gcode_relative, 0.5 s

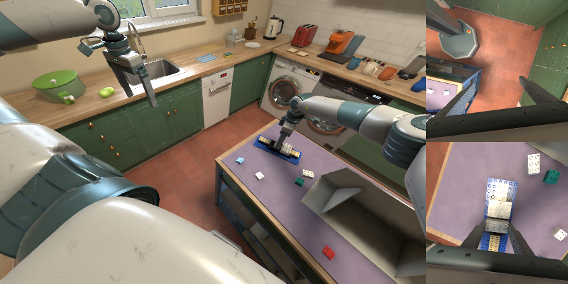R 730 -21 929, 0 0 -100, -100 5 0, 62. L 400 544 1204, 0 0 -100, 0 100 0, 128. Base. Camera 121 42 1537, 54 32 -78, 51 -86 0

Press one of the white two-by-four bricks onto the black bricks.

T1 G91 G1 X-0.2 Y-4.1 Z-3.2 A0.0 B0.0 C0.0 S52.6
